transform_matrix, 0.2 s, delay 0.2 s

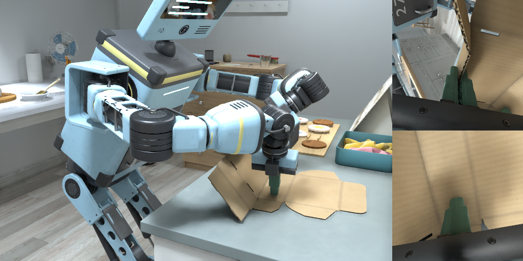R 547 -141 17, -2 26 -96, 100 8 0, 0. L 449 -24 140, -69 -39 -61, 65 5 -76, 3. Base. Camera 780 -1100 447, -42 87 -27, 90 44 1
right matrix: -0.078 0.997 -0.019 0.547 0.961 0.080 0.263 -0.141 0.264 0.002 -0.965 0.017; gripper: 0.000
left matrix: -0.327 0.650 -0.686 0.449 0.919 0.048 -0.392 -0.024 -0.221 -0.759 -0.613 0.140; gripper: 0.003
base: 0.000 0.000 0.000

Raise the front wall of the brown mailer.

right matrix: -0.076 0.997 -0.021 0.548 0.963 0.079 0.258 -0.142 0.259 -0.001 -0.966 0.006
left matrix: -0.273 0.818 -0.506 0.420 0.918 0.064 -0.392 -0.025 -0.288 -0.572 -0.768 0.122
